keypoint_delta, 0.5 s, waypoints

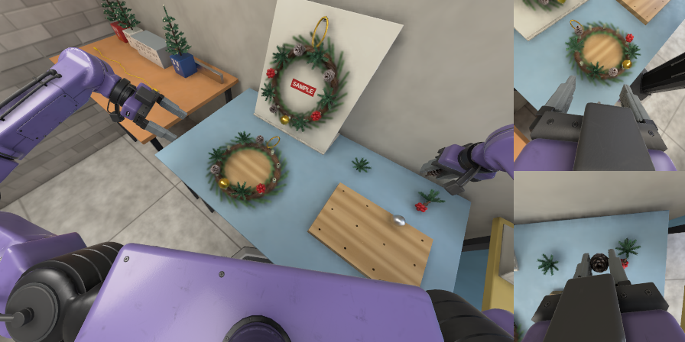R 532 441 265, 22 92 31, 83 -1 -56, 33. L -239 367 380, 70 71 -7, -10 -1 -100, 84. Base. Camera 573, 0 86 52, 100 0 0

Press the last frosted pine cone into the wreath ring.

R299500515487501495482501518 L500500500 B500500500
